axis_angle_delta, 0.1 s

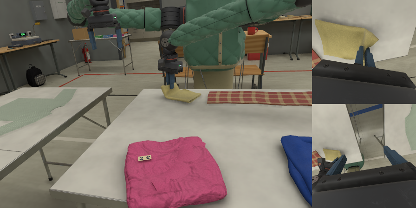R 617 -410 986, 0 0 -100, 0 -100 0, 110. L 501 -177 769, -2 -6 -100, -44 -90 6, 6. Camera 1481 52 1100, -88 -28 -38, -26 96 -9

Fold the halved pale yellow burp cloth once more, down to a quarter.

right position: 0.0 0.0 0.0; rotation: -0.77 -0.62 0.14 0.1
left position: 1.4 2.8 1.5; rotation: -0.88 0.47 0.00 6.1; gripper: 0.6
